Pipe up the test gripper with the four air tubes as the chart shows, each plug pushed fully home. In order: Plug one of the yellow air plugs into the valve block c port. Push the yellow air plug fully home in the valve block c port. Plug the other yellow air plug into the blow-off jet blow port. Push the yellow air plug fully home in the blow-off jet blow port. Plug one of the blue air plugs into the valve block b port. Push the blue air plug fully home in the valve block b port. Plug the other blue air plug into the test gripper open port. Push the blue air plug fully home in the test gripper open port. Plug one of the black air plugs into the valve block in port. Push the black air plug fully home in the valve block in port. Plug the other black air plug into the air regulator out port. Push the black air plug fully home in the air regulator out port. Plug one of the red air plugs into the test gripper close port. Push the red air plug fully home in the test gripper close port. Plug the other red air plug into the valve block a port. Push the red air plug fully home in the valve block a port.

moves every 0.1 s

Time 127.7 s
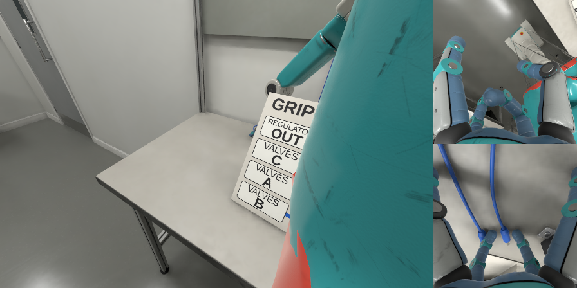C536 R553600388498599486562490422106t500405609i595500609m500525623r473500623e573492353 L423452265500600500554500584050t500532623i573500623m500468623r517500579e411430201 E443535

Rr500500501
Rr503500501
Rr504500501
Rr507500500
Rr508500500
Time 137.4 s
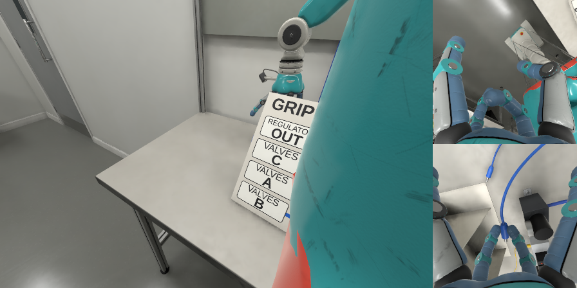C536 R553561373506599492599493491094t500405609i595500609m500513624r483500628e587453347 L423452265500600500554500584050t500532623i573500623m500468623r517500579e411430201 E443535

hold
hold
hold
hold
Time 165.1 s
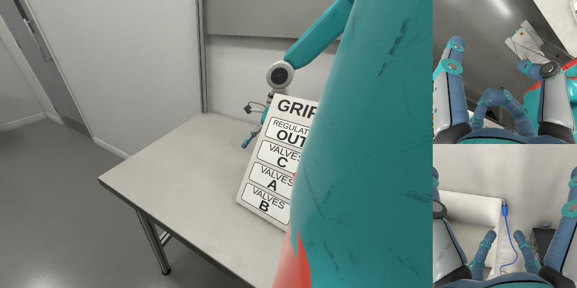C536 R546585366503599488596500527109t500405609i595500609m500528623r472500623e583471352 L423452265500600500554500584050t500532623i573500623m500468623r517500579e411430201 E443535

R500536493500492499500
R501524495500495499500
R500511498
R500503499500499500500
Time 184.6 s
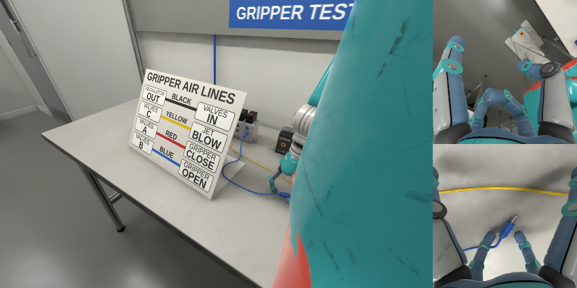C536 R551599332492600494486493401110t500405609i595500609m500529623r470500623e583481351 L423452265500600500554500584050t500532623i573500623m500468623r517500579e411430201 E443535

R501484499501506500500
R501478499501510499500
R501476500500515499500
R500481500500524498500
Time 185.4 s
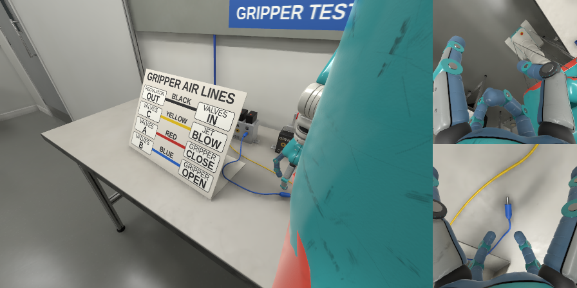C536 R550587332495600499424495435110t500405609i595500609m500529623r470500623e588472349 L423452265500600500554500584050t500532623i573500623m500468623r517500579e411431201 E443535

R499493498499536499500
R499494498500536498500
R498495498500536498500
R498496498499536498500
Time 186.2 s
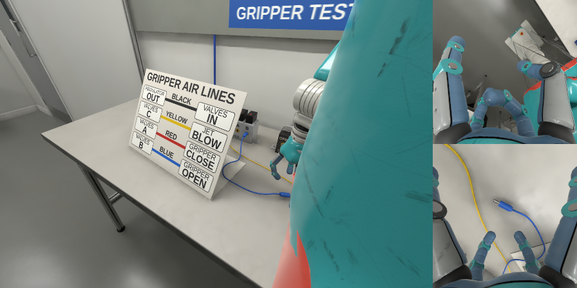C536 R549585331500600499407500537110t500405609i595500609m500529623r470500623e590473348 L423452265500600500554500584050t500532623i573500623m500468623r517500579e411430201 E443535

R498499499499536500500
R498499498499536501500
R499499498498536501500e500500500
R498499499498535501500
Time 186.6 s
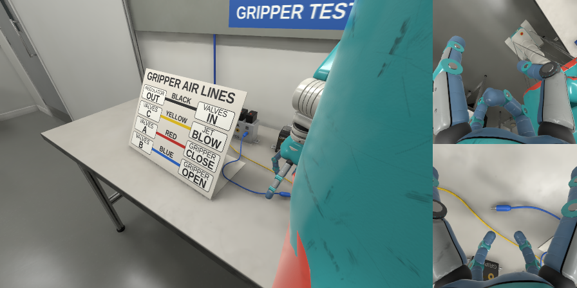C536 R548584330498600498439501579110t500405609i595500609m500529623r470500623e591474347 L423452265500600500554500584050t500532623i573500623m500468623r517500579e411430201 E443535

R498499499499536501500
R499498499499536500500
R499498498498536500500
R498499499498536501500
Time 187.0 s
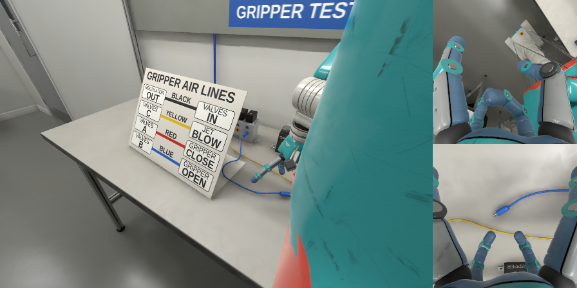C536 R547584330496600497489503599110t500405609i595500609m500529623r470500623e592474347 L423451265500600500555500584050t500532623i573500623m500468623r517500579e411430201 E443535

R497500499499536501500
R497500499499536501500
R498501499498535501500
R498508500498532502500
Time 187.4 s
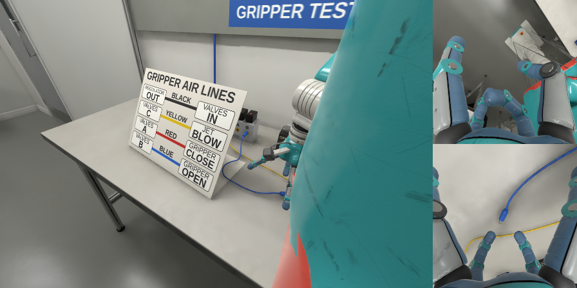C536 R546585330493600497540505591110t500405609i595500609m500529623r470500623e594476345 L423452265500600500555500584050t500532623i573500623m500468623r517500579e411430201 E443535

R498514500499528503500
R499515501500521504500
R499512501500514503500
R499506500500507501500
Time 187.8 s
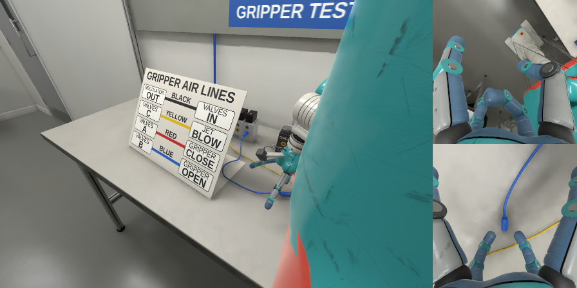C536 R545592330488599499564508576110t500405609i595500609m500529623r470500623e597484342 L423452265500600500554500584050t500532623i573500623m500468623r517500579e411430201 E443535

hold
hold
R501498499
R501499499
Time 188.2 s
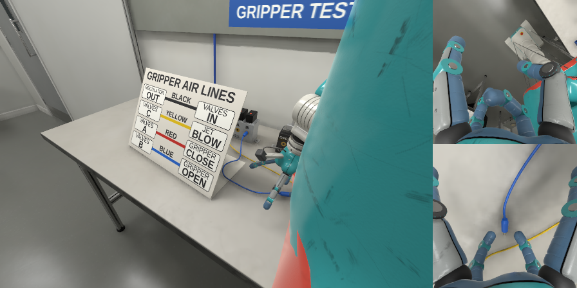C536 R545592330488599499564508576110t500405609i595500609m500529623r470500623e598485342 L423452265500600500554500584050t500532623i573500623m500468623r517500579e411430201 E443535

R500502500500500499500
R499506500500499498500
R499508499500499498500
R499508499500499497500
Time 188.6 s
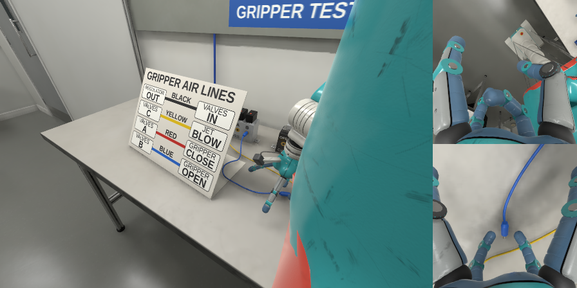C536 R544595330491600499564506577110t500405609i595500609m500529623r470500623e597488341 L423452265500600500554500584050t500532623i573500623m500468623r517500579e411430201 E443535

R499508499
R500507500500500498500
R500503499500500498500
R500500500
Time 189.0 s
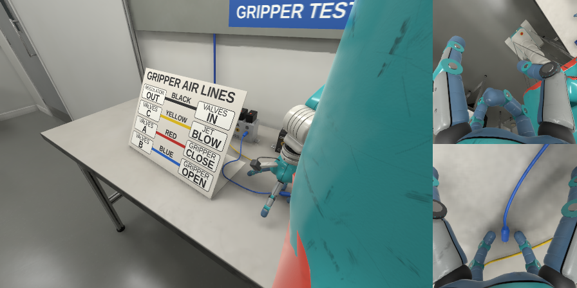C536 R544598330494600499564504577110t500405609i595500609m500529623r470500623e596492341 L423452265500600500554500584050t500532623i573500623m500468623r517500579e411430201 E443535

hold
hold
Rm500493501r507500501
Rr506500501
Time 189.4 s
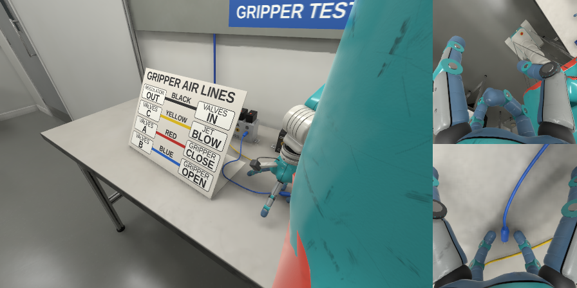C536 R544598330494600499564504577108t500405609i595500609m500527624r473500624e596492341 L423452265500600500554500584050t500532623i573500623m500468623r517500579e411430201 E443535

Rm500493501r507500501
Rm500493499r508500499
Rr506500499
Rm500496499
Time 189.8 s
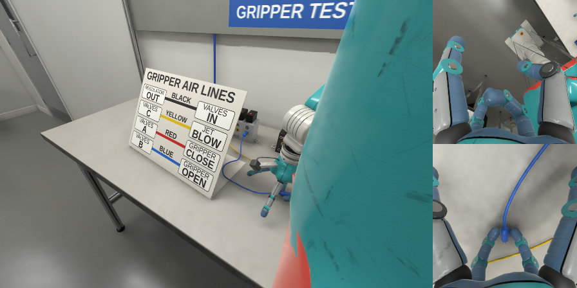C536 R544598330494600499564504577101t500405609i595500609m500520623r480500623e596492341 L423452265500600500554500584050t500532623i573500623m500468623r517500579e411430201 E443535

hold
hold
hold
hold
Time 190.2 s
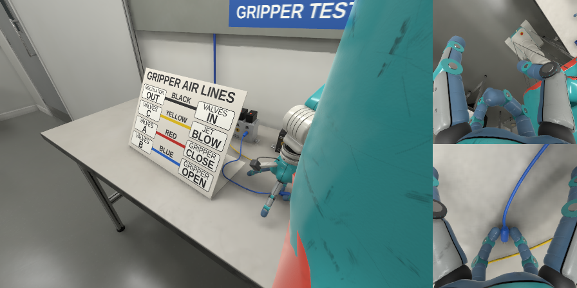C536 R544598330494600499564504577099t500405609i595500609m500518623r481500623e596492341 L423452265500600500554500584050t500532623i573500623m500468623r517500579e411430201 E443535

Rm500494500r506500500
hold
Rm500493500r506500500
Rm500493500r506500500
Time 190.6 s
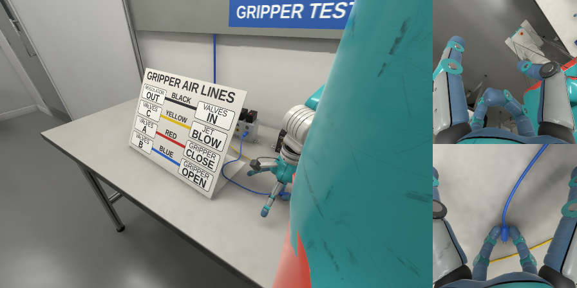C536 R544598330494600499564504577097t500405609i595500609m500516625r483500625e596492341 L423452265500600500554500584050t500532623i573500623m500468623r517500579e411430201 E443535

Rm500493499r507500500
Rm500491498r508500499
Rm500487494r512500495
Rr513500494
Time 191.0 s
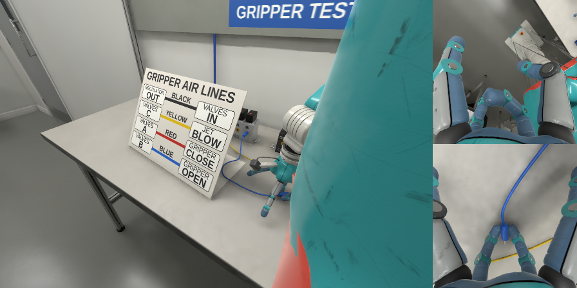C536 R544598330494600499564504577095t500405609i595500609m500514625r484500626e596492341 L423452265500600500554500584050t500532623i573500623m500468623r517500579e411430201 E443535

Rm500489495
hold
hold
R500496499
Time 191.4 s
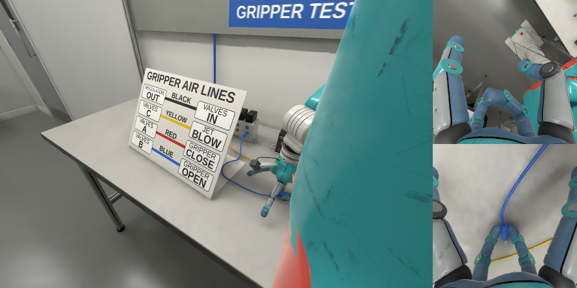C536 R544598330494600499564504577095t500405609i595500609m500514625r484500626e596492341 L423452265500600500554500584050t500532623i573500623m500468623r517500579e411430201 E443535

R500493499
R501490500
R502487501501499500500
R502484504501493499500
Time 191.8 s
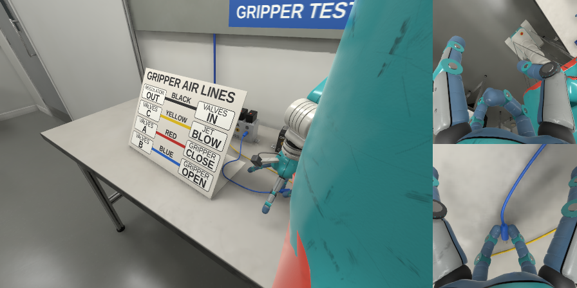C536 R544594330495600500562504578095t500405609i595500609m500514625r484500626e596489342 L423452265500600500554500584050t500532623i573500623m500468623r517500579e411430201 E443535

R503482508501487499500
R504482513501484498500
R505483517501484498500
R505485520501484498500
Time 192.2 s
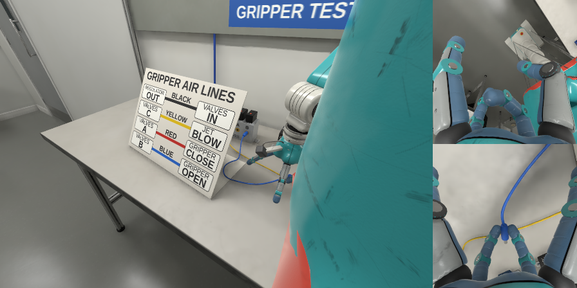C536 R546587337497600500542501591095t500405609i595500609m500514625r484500626e594479345 L423452265500600500554500584050t500532623i573500623m500468623r517500579e411430201 E443535

R506488522501484498500
R506492522501484498500
R505495523501484498500
R503498524501484498500
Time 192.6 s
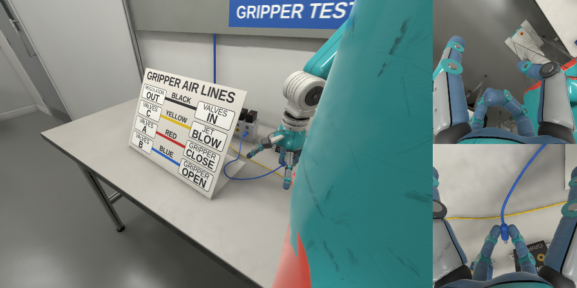C536 R548585347500600502519498598095t500405609i595500609m500514625r484500626e592473347 L423452265500600500554500584050t500532623i573500623m500468623r517500579e411430201 E443535

R502499527502484498500
R502500528502484498500
R503501529501484498500
R506501528501486499500
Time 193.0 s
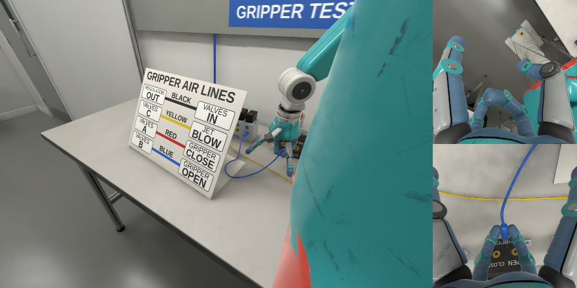C536 R549585359502600504496496600095t500405609i595500609m500514625r484500626e590473348 L423452265500600500554500584050t500532623i573500623m500468623r517500579e411430201 E443535

R508500526501489499500
R509501521501494499500
R507502514e496501502
R504501506
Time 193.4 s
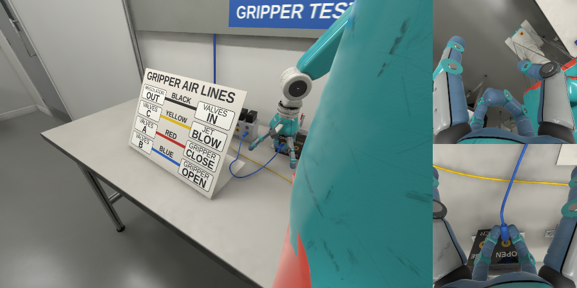C536 R553587367503600505488496599095t500405609i595500609m500514625r484500626e589473349 L423452265500600500555500584050t500532623i573500623m500468623r517500579e411430201 E443535

R501499502
hold
hold
R502500500501499500500
R503501501
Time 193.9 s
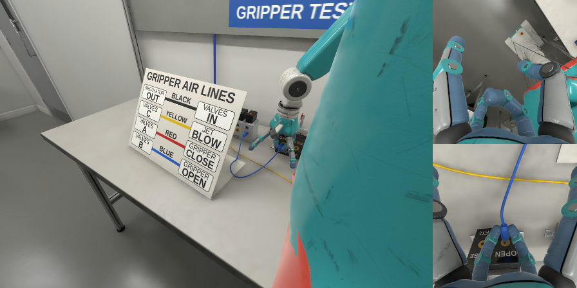C536 R553587367503600505487495599095t500405609i595500609m500514625r484500626e588473349 L423452265500600500554500584050t500532623i573500623m500468623r517500579e411430201 E443535

R504502501501499499500
R504502502501498499500
R503502502
R502501502
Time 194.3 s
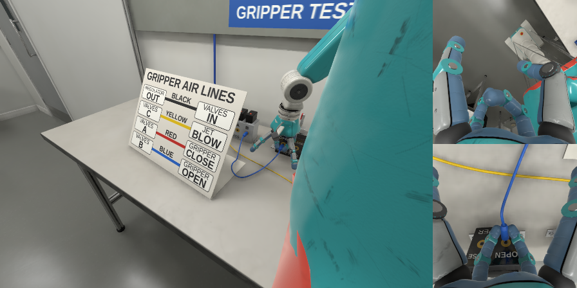C536 R554589368504600507485494599095t500405609i595500609m500514625r484500626e588475349 L423452265500600500554500584050t500532623i573500623m500468623r517500579e411430201 E443535

R502500500500499500500
R501498500
hold
R500498500
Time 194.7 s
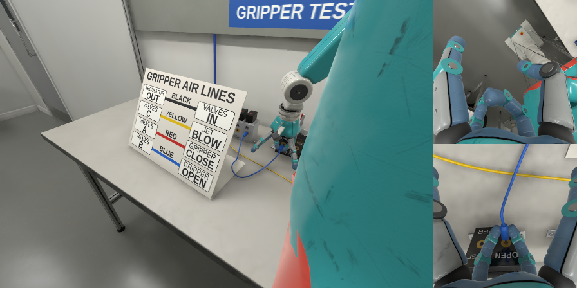C536 R554589368504600507484494599095t500405609i595500609m500514625r484500626e589475349 L423452265500600500554500584050t500532623i573500623m500468623r517500579e411430201 E443535

hold
R501499501
R501499502
R501500501
R502500501
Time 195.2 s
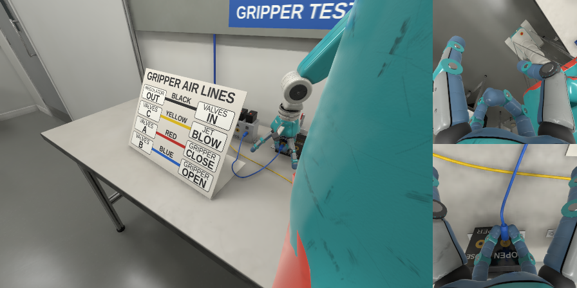C536 R554590369504600507485494599095t500405609i595500609m500514625r484500626e588475349 L423452265500600500554500584050t500532623i573500623m500468623r517500579e411430201 E443535

R502499501
R501499501
R501498502
hold
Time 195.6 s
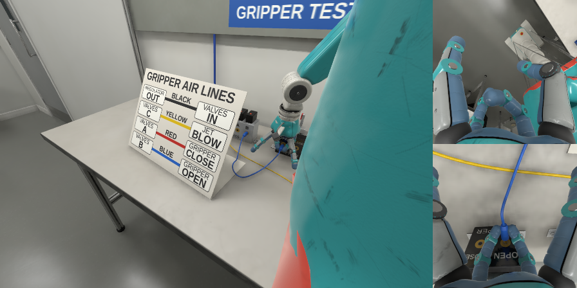C536 R555590370504600507484494599095t500405609i595500609m500514625r484500626e588475349 L423452265500600500554500584050t500532623i573500623m500468623r517500579e411430201 E443535

R501498501
hold
hold
R502498502
R503498503
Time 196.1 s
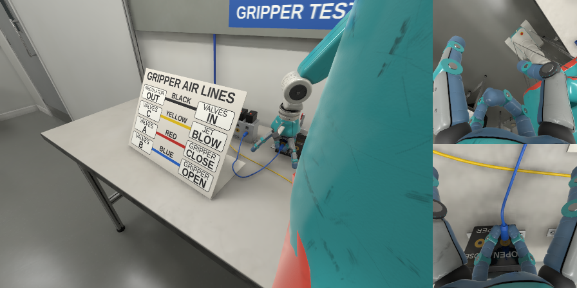C536 R555590370503600506485494599095t500405609i595500609m500514625r484500626e588475349 L423452265500600500554500584050t500532623i573500623m500468623r517500579e411430201 E443535

R503498503
R504498503
hold
Rm500498498
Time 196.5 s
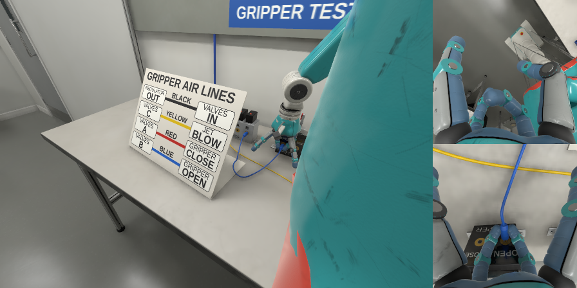C536 R556590371503600506484494599094t500405609i595500609m500514625r484500626e589475349 L423452265500600500554500584050t500532623i573500623m500468623r517500579e411430201 E443535

Rm500499498
Rm500500498
Rm500497498
Rm500493496
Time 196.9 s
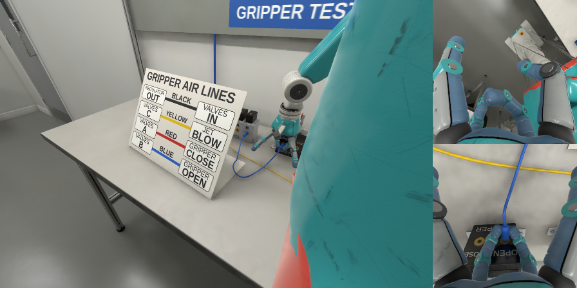C536 R556590371503600506484494599097t500405609i595500609m500516624r486500625e589475349 L423452265500600500554500584050t500532623i573500623m500468623r517500579e411430201 E443535

Rm500489495
R502499500
R501499498
R500499497
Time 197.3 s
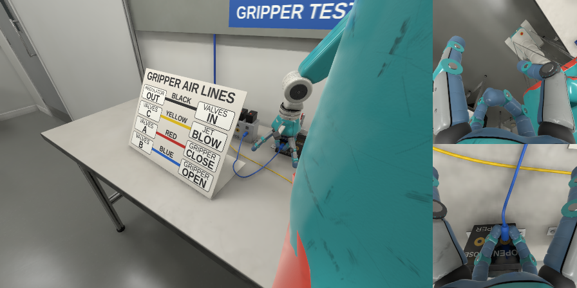C536 R556590371503600507484494599096t500405609i595500609m500515624r485500625e589475349 L423452265500600500554500584050t500532623i573500623m500468623r517500579e411430201 E443535

hold
hold
Rm500507500r493500501
Rm500506500r494500500
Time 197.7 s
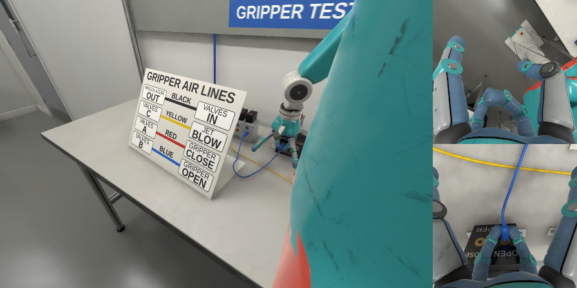C536 R556590370504600507484494599096t500405609i595500609m500516624r484500626e589475349 L423452265500600500554500584050t500532623i573500623m500468623r517500579e411430201 E443535

Rm500506499r494500499
Rm500507500r495500500
Rm500504500r497500499
Rm500502500
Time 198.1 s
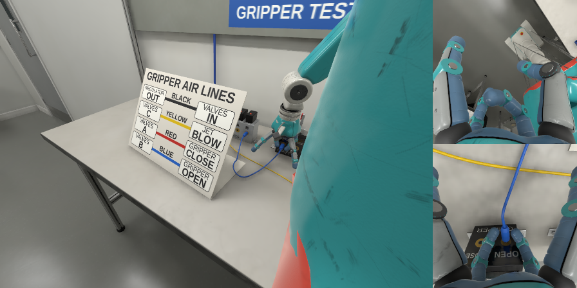C536 R555590370504600507484494599104t500405609i595500609m500523623r478500625e589475349 L423452265500600500554500584050t500532623i573500623m500468623r517500579e411430201 E443535

Rr499500498
hold
hold
R499498497
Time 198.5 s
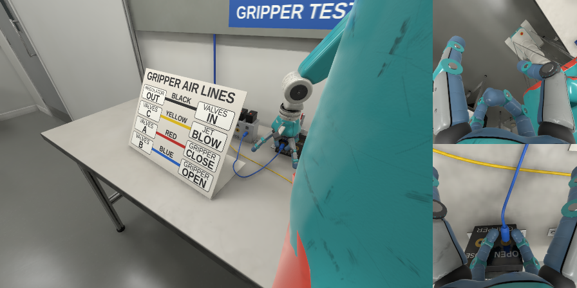C536 R555590370504600507484494599104t500405609i595500609m500523623r477500623e589475349 L423452265500600500554500584050t500532623i573500623m500468623r517500579e411430201 E443535

R498498495501499499500
R498498493501498499500
R498499494500498499500
R500499496
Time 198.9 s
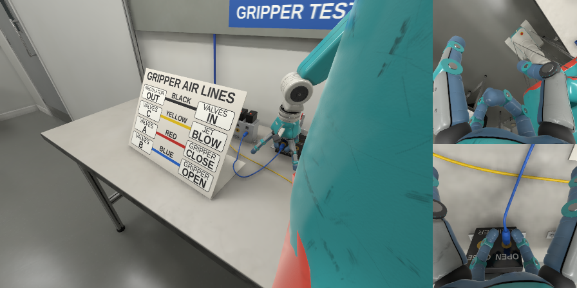C536 R555590368505600507482494598104t500405609i595500609m500523623r477500623e589475349 L423452265500600500554500584050t500532623i573500623m500468623r517500579e411430201 E443535

hold
hold
hold
Rm500494501r506500501
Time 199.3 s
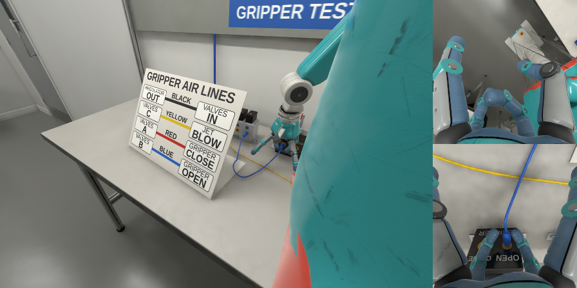C536 R555590367505600507482494598104t500405609i595500609m500523623r477500623e589475349 L423452265500600500554500584050t500532623i573500623m500468623r517500579e411430201 E443535

hold
Rm500494501r506500501
Rm500494500r506500500
Rm500494500r506500500
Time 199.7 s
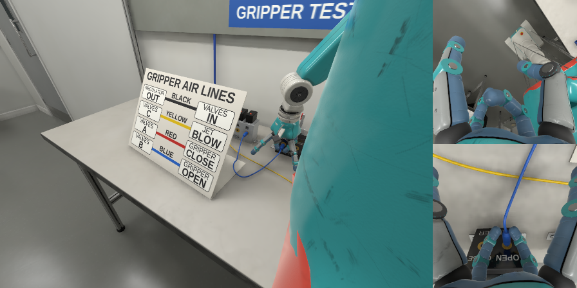C536 R555590367505600507482494598098t500405609i595500609m500517624r483500625e589475349 L423452265500600500554500584050t500532623i573500623m500468623r517500579e411430201 E443535

Rm500494500r507500500
Rm500493499r507500499
Rm500493499r507500499
Rr505500498
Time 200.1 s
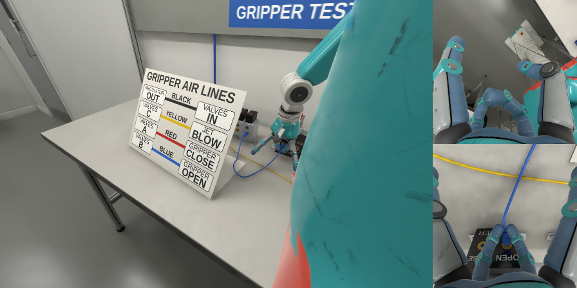C536 R555590367505600507482494598092t500405609i595500609m500511624r489500625e589475349 L423452265500600500554500584050t500532623i573500623m500468623r517500579e411430201 E443535

Rm500494498
Rm500491496r504500498
Rm500489495
Rm500488494
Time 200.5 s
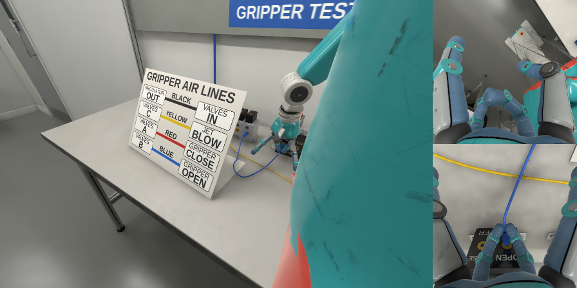C536 R555590367505600507482494598090t500405609i595500609m500509624r490500625e589475349 L423452265500600500554500584050t500532623i573500623m500468623r517500579e411430201 E443535

Rm500491496
R499498500m500496498
Rm500498499
R500498501
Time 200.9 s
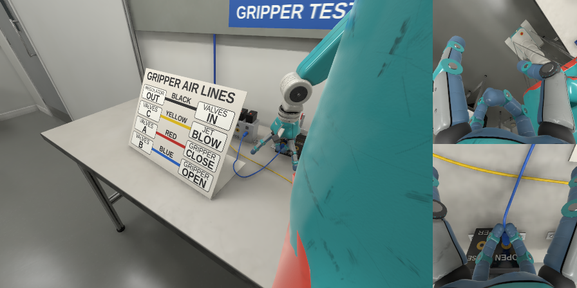C536 R554590368505600507482494598090t500405609i595500609m500509624r490500625e588476349 L423452265500600500554500584050t500532623i573500623m500468623r517500579e411430201 E443535

R501498503
R502498504m500497498
R503498504m500495498
R504498505m500494497r505500498
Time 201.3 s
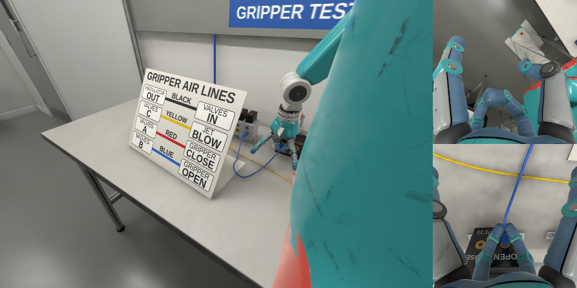C536 R554590369505600507482494598089t500405609i595500609m500508624r490500624e588476349 L423452265500600500554500584050t500532623i573500623m500468623r517500579e411430201 E443535

R505498505m500493496r507500497
R506498506m500492495r510500496
R507497508m500491495r511500495
R507497509m500491495r511500495
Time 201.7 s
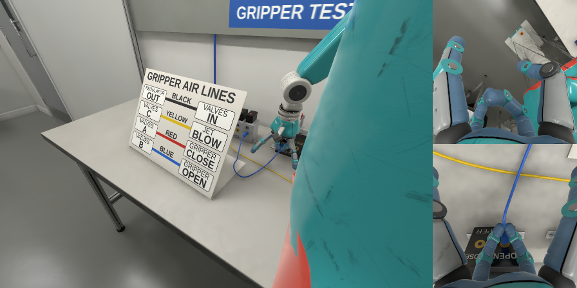C535 R555590369504600506482495598088t500405609i595500609m500507623r491500624e589475349 L423452265500600500554500584050t500532623i573500623m500468623r517500579e411430201 E443535

R508498510r512500494
R509498511m500490494r513500493
R510498511
hold
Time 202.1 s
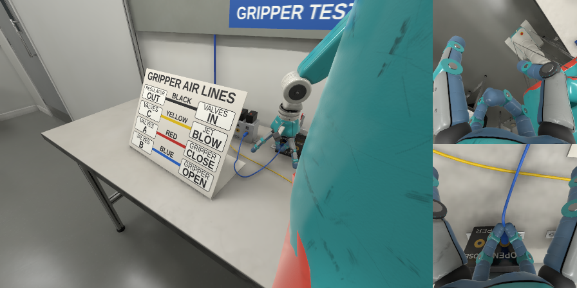C535 R555590370503600506482495598088t500405609i595500609m500507623r491500624e589475349 L423452265500600500554500584050t500532623i573500623m500468623r517500579e411430202 E443535

hold
hold
hold
R508497509
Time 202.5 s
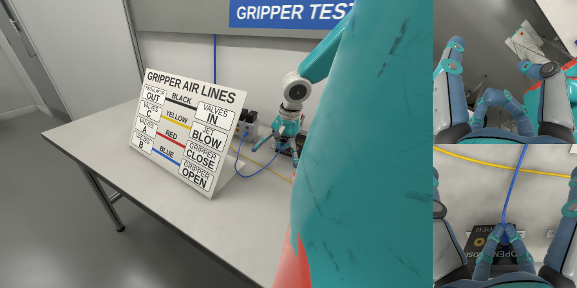C535 R556590370504600506482495598088t500405609i595500609m500507623r491500624e589475349 L423452265500600500554500584050t500532623i573500623m500468623r517500579e411430202 E443535

R508498510
R509498511
R508498510
R506498507
